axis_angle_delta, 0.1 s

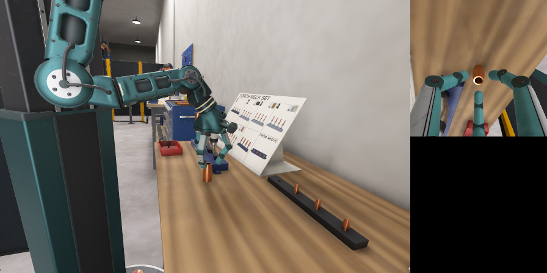R 254 159 69, -1 0 -100, -90 -44 0, 45, tips 0 -31 153, 27 16 153, -27 15 152. Base. Camera 415 -341 283, -32 91 -26, 94 34 4

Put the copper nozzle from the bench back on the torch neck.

position: 0.0 0.0 -2.3; rotation: 0.53 -0.66 -0.53 0.1; gripper: 4.6; thumb: 0.0 0.0 0.0; index: 0.0 0.0 0.0; middle: -0.1 0.0 0.0
